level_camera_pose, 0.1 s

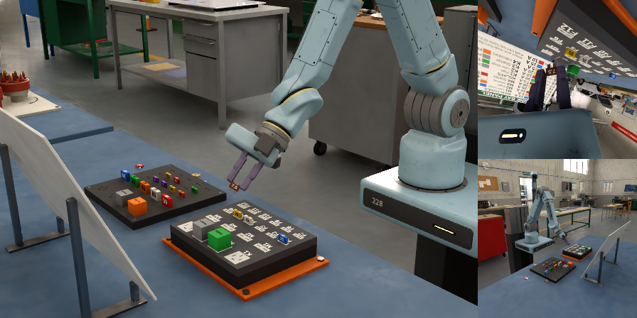R -2 437 1052, -56 70 -45, 83 47 -30, 18. Base. Camera 537, -1 35 94, 100 2 0
R500609513444570455583547470018 B500500500

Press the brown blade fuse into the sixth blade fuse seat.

R498610512447574459581531450000
